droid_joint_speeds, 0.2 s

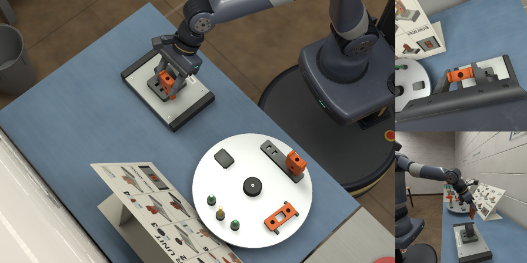R joints 10 25 71 17 54 -32, 632 -43 136, 53 15 -83, 27 -96 0, 50. Torso joints 391. Base. Camera 842 655 1482, -15 -37 -92, -90 44 -2

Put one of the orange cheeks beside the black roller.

[0.30, 0.18, -0.18, 0.17, 0.09, -0.35, 0.64, 0.000, 0.000, 0.000, 0.00]
